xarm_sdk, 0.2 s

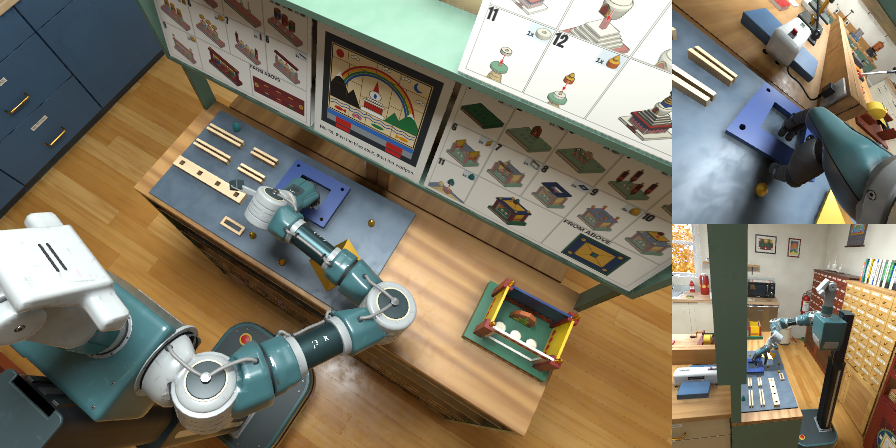R 489 15 46, 0 1 -100, 100 4 0, 44, tips 15 17 124, 24 77 125, 7 77 125, -10 40 66, -21 39 60. Base. Camera 183 -367 1027, 30 26 -92, 57 -82 -5
arm.set_servo_cartesian([488.8, 14.8, 46.5, -180.0, -0.5, 92.3])
arm.set_gripper_position(392)
arm.move_thumb(14.5, 17.4, 124.0)
arm.move_index(23.6, 76.5, 125.1)
arm.move_middle(6.8, 76.8, 124.9)
arm.move_ring(-9.8, 40.5, 65.8)
arm.move_little(-21.2, 38.8, 59.7)
base.move(0.0, 0.0, 0.0)

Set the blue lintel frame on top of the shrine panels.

arm.set_servo_cartesian([489.1, 15.1, 39.7, -180.0, -0.6, 92.3])
arm.set_gripper_position(440)
arm.move_thumb(14.6, 14.4, 123.9)
arm.move_index(23.6, 79.0, 125.0)
arm.move_middle(6.7, 79.3, 124.8)
arm.move_ring(-9.8, 40.6, 65.3)
arm.move_little(-20.9, 38.7, 59.7)
